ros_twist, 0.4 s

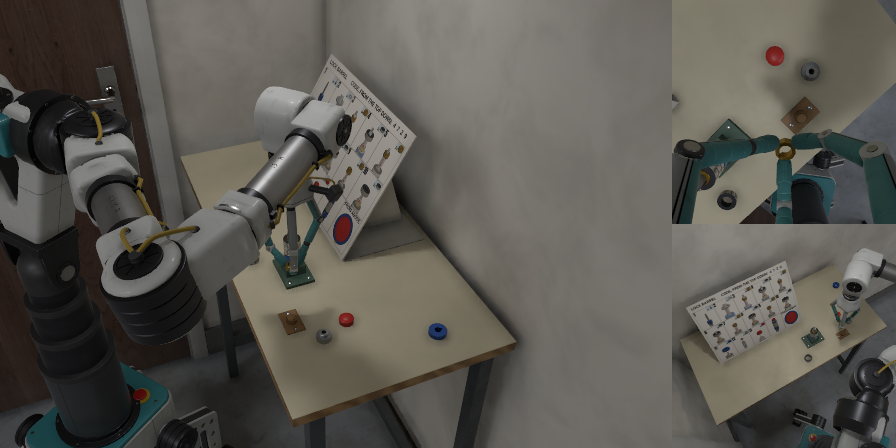R 176 -479 121, -1 -1 -100, -93 36 1, 15, tips 0 -12 198, 12 8 199, -13 8 199. Base. Camera -523 -985 875, 68 40 -61, 51 -86 0

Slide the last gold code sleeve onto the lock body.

twist: {linear: {x: 0.041, y: 0.031, z: 0.032}, angular: {x: 0.01, y: 0.02, z: 0.71}}
gripper: {position: 0.000}
thumb: {thumb_x: 0.000, thumb_y: 0.000, thumb_z: 0.000}
index: {index_x: 0.000, index_y: 0.000, index_z: 0.000}
middle: {middle_x: 0.000, middle_y: 0.000, middle_z: 0.000}
cmd_vel: {linear: {x: 0.000, y: 0.000}, angular: {z: 0.000}}
